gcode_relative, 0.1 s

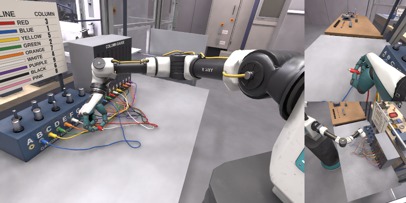R 370 -470 99, -26 42 -87, 86 52 0, 2, tips 18 34 106, 19 57 108, 6 45 63, -10 42 56, -22 42 51. Base. Camera 370 60 515, -31 -82 -48, -95 31 8

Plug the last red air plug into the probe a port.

G91 G1 X0.0 Y0.0 Z0.0 A0.0 B0.0 C0.0 S0.0
M100 (base) 11.3 13.5 0.9
